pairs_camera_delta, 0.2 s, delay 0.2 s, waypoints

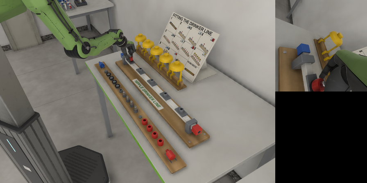R -45 -207 1346, 28 78 55, 30 -62 73, 19, tips 15 23 124, 15 70 125, 6 44 74, -10 40 66. Base. Camera 786, -7 -77 -63

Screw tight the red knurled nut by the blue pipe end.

position x=-2 y=+1 z=-1 rotation rx=-3.4 ry=-4.3 rz=-22.7 grip=+1 thumb thumb_x=+0 thumb_y=+0 thumb_z=+0 index index_x=-1 index_y=+0 index_z=+0 middle middle_x=+0 middle_y=+0 middle_z=-1 ring ring_x=+0 ring_y=+0 ring_z=+0 | base forward=+0 left=+0 turn_left=+0.0
